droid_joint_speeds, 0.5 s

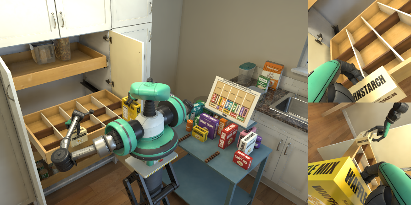R joints 29 60 -8 126 90 -78 -56, 419 -203 1185, 51 -1 -86, -1 100 -1, 47, tips 16 16 124, 23 77 126, 6 77 125, -10 43 56, -22 42 51. L joints 51 67 -47 123 53 -77 49, 469 243 1103, 0 0 -100, -100 0 0, 45, tips 16 -17 124, 24 -76 125, 7 -77 125, -10 -42 56, -22 -42 51. Torso joints 379. Base. Camera -862 829 2153, 61 -61 -50, -69 -72 4

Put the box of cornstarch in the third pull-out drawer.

[-0.01, 0.00, 0.01, 0.00, 0.00, 0.00, 0.00, 0.67, 0.000, 0.000, 0.000, 0.000, 0.000, 0.000, 0.000, 0.000, 0.000, 0.000, 0.000, 0.000, 0.000, 0.000, 0.000, 0.08, -0.10, 0.05, -0.70, 0.20, 0.25, -0.63, 0.69, 0.000, 0.000, 0.000, 0.000, 0.000, 0.000, 0.000, 0.000, 0.000, 0.000, 0.000, 0.000, 0.000, 0.000, 0.000, 0.000, 0.000, 0.000, -0.002]
